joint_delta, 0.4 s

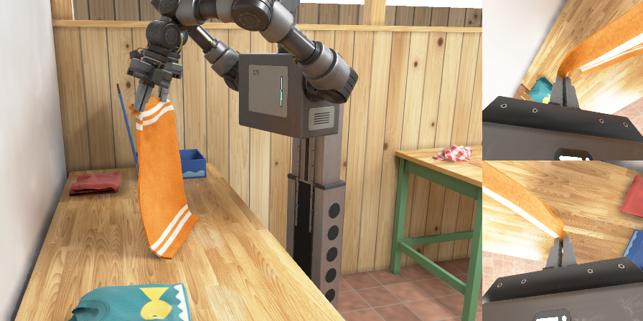R joints 139 22 -111 122 -69 26 3, 454 -157 436, 22 -4 -98, 9 -99 6, 5. L joints 125 5 -108 81 -72 17 -98, 618 41 439, 36 -7 -93, -93 -9 -35, 4. Torso joints 810. Base. Camera 1099 1218 590, -56 -79 -24, -82 57 0

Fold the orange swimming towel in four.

R543510491482490529472498 L525489508485498497503496 B500500500
